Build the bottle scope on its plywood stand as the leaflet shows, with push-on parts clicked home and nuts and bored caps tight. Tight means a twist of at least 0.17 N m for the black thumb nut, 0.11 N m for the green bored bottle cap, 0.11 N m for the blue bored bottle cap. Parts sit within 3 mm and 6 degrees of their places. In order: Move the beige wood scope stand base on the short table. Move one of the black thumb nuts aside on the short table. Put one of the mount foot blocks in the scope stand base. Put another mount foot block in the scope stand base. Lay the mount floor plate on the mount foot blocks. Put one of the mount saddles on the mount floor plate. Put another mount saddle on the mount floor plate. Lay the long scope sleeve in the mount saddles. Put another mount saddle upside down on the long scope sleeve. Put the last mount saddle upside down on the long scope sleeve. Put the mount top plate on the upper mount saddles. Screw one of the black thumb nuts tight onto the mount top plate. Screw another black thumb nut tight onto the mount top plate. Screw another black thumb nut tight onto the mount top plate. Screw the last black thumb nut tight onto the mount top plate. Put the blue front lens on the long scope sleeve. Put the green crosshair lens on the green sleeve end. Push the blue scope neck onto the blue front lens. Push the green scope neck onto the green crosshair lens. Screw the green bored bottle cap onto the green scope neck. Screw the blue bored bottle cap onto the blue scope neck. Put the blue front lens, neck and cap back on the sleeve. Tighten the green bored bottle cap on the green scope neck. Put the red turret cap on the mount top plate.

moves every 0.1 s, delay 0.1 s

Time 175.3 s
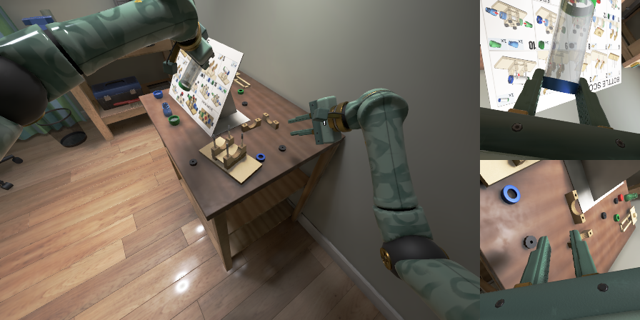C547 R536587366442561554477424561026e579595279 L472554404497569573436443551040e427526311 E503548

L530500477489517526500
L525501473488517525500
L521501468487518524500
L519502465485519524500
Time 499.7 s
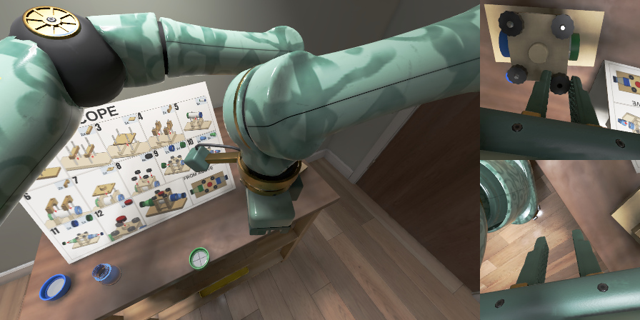C547 R506578290500600500494500600031e577511299 L515587344500600498413499451023e453520309 E503548

L499506500
L500506499
hold
hold
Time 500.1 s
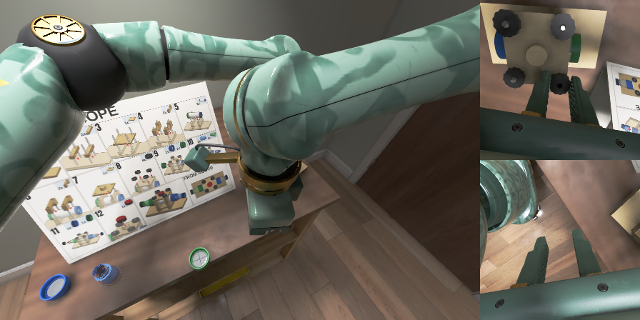C547 R506578290500600500494500600031e577511299 L515589344500600499413499451023e453522309 E503548

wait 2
L500502499
L500505499500504499500
L500504499500523499500
L500501499500543500500
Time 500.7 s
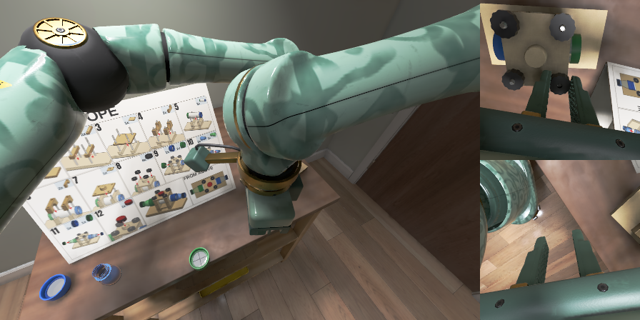C547 R506578290500600500494500600031e577512299 L515591344500600499412500453023e452523309 E503548

L499500499500553500500
L499500499500555500500
L499500499500556500500
L499500499500555499500
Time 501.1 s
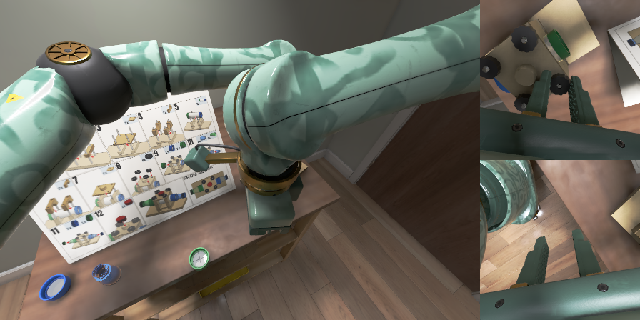C547 R506578290500600500494500600031e577512299 L515591344500600499403500524023e451529311 E503548

L500500500500555499500e499512502
L500500500500555500500
L500500500500555500500
L500500500500555500500
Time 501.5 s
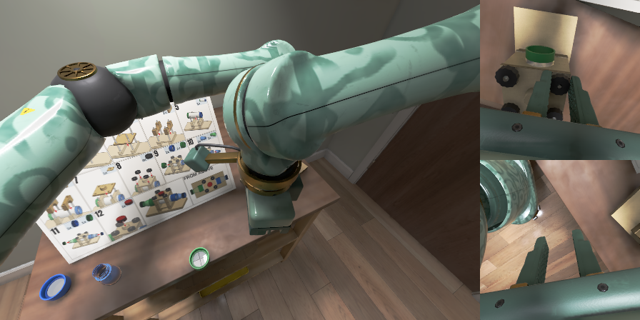C547 R506578290500600500494500600031e577512299 L514591344499600499453501588022e450534312 E503548

L500500500500555500500
L500500500500555500500
L500500500500555500500
L500500500500555500500
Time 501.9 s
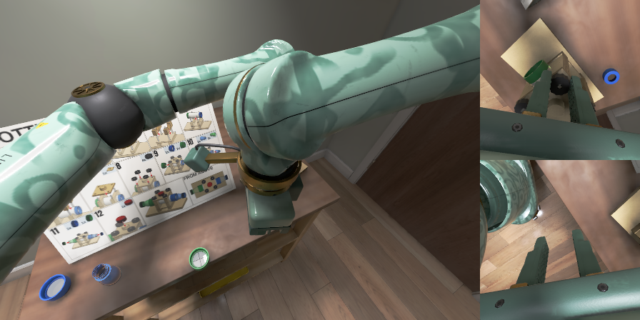C547 R506578290500600500494500600031e577512299 L514591344499600499543501590022e450542312 E503548

L501500499500555500500
L501500499500555500500
L501500499499555500500
L501500499500555500500
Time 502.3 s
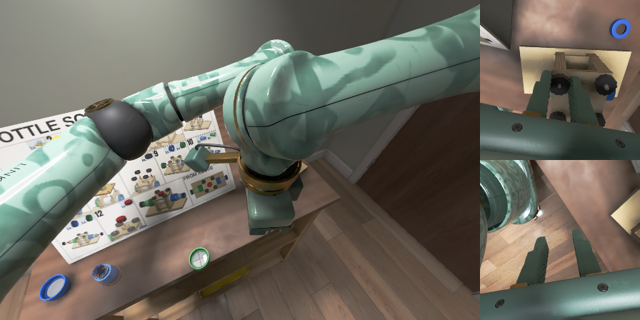C547 R506578290500600500494500600031e577511299 L515591345499600500596501529022e452548311 E503548

L501500499500555500500
L501500499500554500500
L500500499500555500500
L500500499500555500500
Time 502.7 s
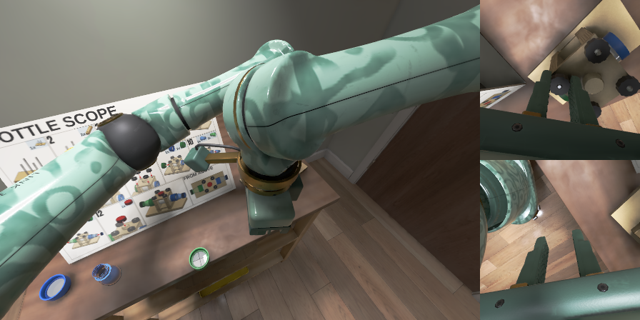C547 R506578290500600500494500600031e577512299 L515591345500600500591500458022e454552310 E503548

L500500499500554500500
L500500499500554500500
L500500499500555500500e503506498
L500500499500551500500
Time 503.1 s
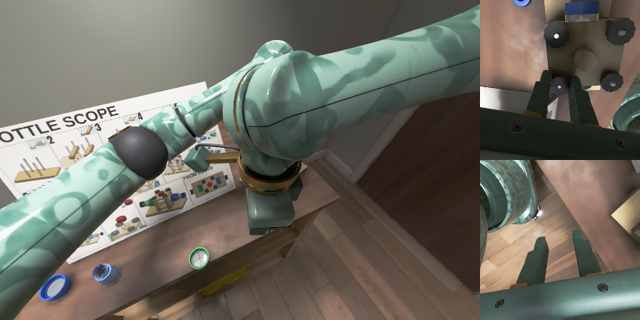C547 R506578290500600500494500600031e577512299 L515591344500600500520500402022e456557309 E503548

L500500499500531500500
L500500500500511500500
hold
hold
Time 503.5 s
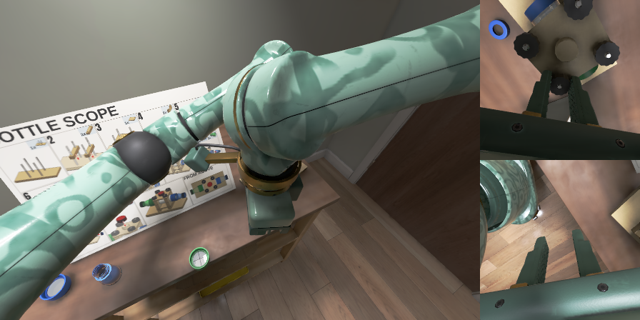C547 R506578290500600500494500600031e577512299 L515591344500600500481500402022e457558308 E503548

L500500500500499500515
L500500500500499500509
hold
hold
